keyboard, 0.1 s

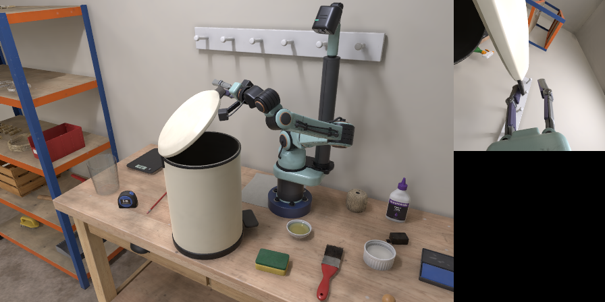R -25 275 944, -55 7 83, -57 -76 -32, 33. Camera 806, -2 45 89, 100 4 0

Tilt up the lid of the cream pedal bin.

> a14 r11 s4 i1 q2 l3 x1
